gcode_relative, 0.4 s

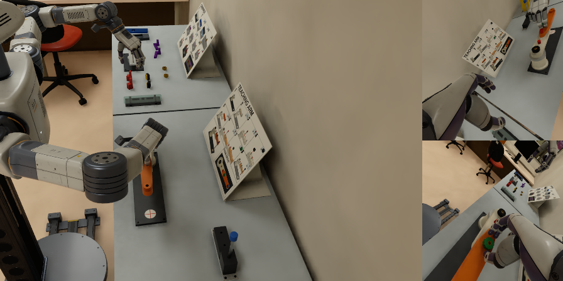R 445 -40 178, 0 -1 -100, -13 99 -1, 36, tips 15 22 124, 24 72 125, 6 72 125, -10 41 66, -21 40 59. L 421 409 306, 0 0 -100, -82 58 0, 65, tips 15 -7 125, 24 -87 126, 7 -87 126, -10 -41 66, -22 -39 60. Base. Camera 430 -1038 1119, 18 73 -65, 98 -20 6

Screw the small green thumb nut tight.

T1 G91 G1 X-0.8 Y0.2 Z0.3 A0.2 B0.2 C45.5 S35.3
T2 G91 G1 X0.0 Y0.0 Z0.0 A0.0 B0.0 C0.0 S64.5
